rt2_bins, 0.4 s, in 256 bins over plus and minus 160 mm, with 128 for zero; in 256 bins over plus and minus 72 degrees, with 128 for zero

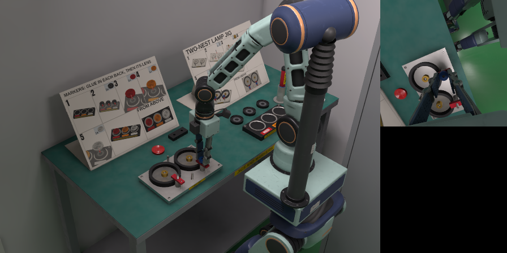R 283 170 962, 1 0 -100, -99 12 -1, 26. Base. Camera -610 1094 2055, 58 -56 -60, -69 -72 1

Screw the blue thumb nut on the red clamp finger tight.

0 128 128 129 128 127 38 228 128 128 128
